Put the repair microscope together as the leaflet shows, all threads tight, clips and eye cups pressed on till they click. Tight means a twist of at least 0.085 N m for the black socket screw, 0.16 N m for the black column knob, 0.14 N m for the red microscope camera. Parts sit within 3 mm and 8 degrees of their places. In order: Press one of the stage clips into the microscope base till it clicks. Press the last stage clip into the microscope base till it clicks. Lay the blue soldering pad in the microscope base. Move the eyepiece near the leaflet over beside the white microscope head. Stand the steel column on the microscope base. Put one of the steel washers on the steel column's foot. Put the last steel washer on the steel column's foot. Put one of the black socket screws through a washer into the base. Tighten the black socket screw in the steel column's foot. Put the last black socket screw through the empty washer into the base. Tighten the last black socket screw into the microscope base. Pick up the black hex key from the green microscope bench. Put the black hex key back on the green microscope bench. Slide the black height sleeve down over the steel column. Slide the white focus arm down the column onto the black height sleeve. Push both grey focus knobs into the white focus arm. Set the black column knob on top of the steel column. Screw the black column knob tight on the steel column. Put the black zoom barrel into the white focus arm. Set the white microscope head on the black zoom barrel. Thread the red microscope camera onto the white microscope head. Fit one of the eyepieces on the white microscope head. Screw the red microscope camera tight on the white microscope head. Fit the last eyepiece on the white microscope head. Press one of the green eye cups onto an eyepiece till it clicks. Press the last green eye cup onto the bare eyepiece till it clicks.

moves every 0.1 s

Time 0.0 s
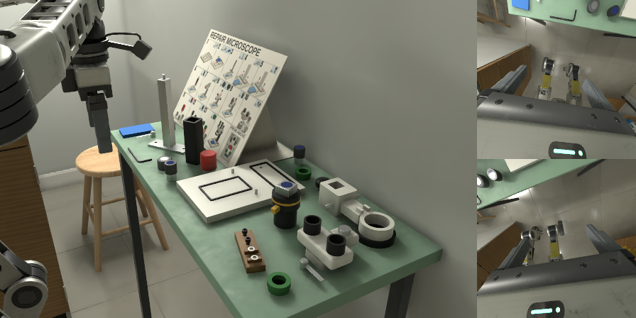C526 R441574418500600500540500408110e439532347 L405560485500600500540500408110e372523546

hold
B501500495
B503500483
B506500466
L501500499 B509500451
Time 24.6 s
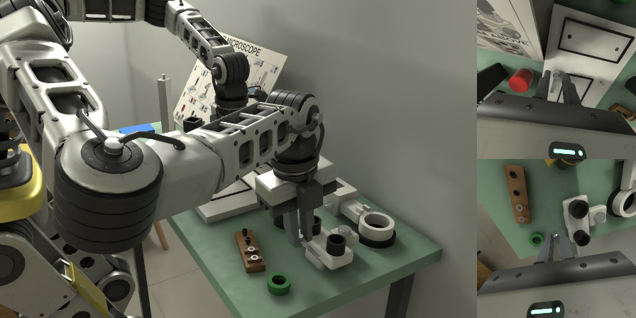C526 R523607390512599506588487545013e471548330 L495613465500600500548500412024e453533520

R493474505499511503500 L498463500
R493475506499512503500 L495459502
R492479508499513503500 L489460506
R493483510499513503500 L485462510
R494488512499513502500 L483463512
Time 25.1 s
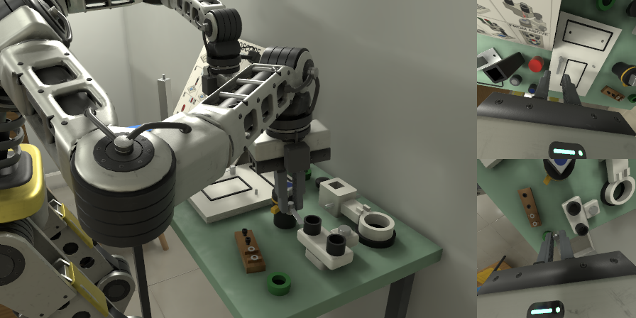C526 R519593394507600502597493522013e475549333 L490590468501600500548500412024e450521526

R494493514500514502500 L482463513
R494496516500514501500 L480466516
R494498516500514501500e509507512 L478471518
R494499516500514501500e509501510 L475476521
R494500516501514501500e510499509 L472479524
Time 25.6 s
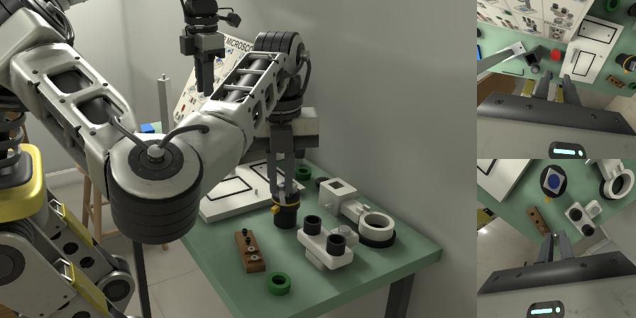C526 R515591402505600500600495496013e480553340 L479573477501600500548500412024e440511538

R494499516501514501500e510498509 L471482526e470489525
R494498516500515502500e510498510 L471484527e468490525
R494498515500515502500e510497511 L470485528
R494499516500514501500e509497510 L470488529
R494499516501514501500e509497510 L470491530
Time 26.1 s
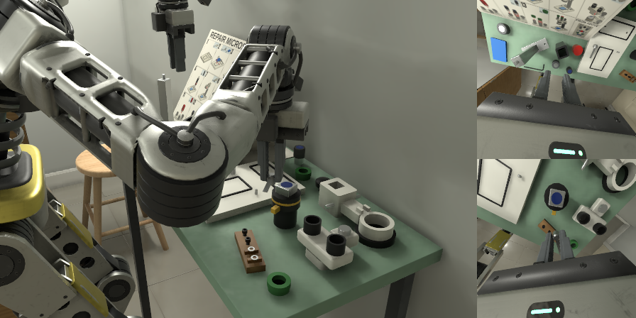C526 R512590411503600500595497469013e486552345 L463564492501600500548500412024e422507552

R494499516501514501500e509496510 L470495530500501501500
R494499516500514501500e509497511 L470498531
R494498516500514501500e509499513 L471500532500502500500
R494499516500514501500e509499513 L471503533
R495500517500514501500e509498513 L472504533
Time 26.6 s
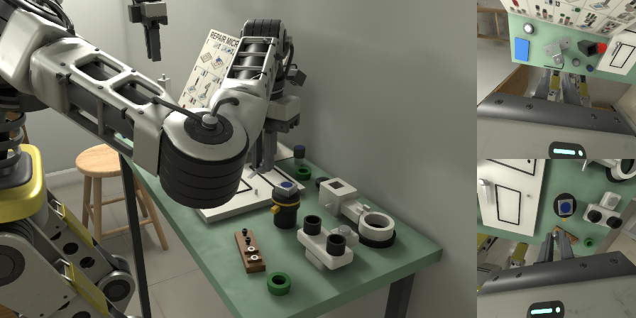C526 R509589419501600500583499445013e491551352 L447563509501600499546499411024e397512562

R496502519501514501500e508500515 L473504532501501501500
R496505521501514500500e508501517 L473506531501502501500
R497507522500514500500e509500519 L475512529
R499509523500514500500e509503521 L478519526
R500511525500514499500e507507524 L482526523
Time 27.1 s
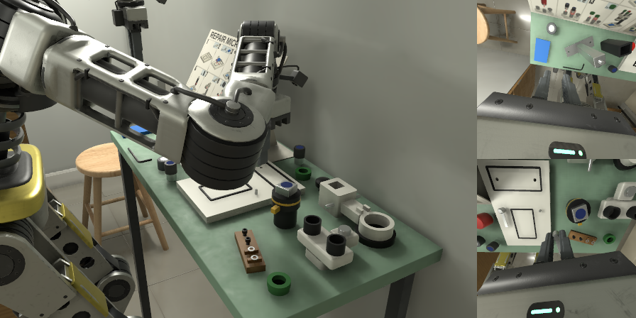C526 R507592431500600500566500424013e495551361 L433569526500600500544500410024e372522563

R500512525499513499500 L485532521
R499514523499512499500 L487536519500501500500
R499516520500510499500 L488538517
R500519513501507499500 L491539513
R500523506 L493540509
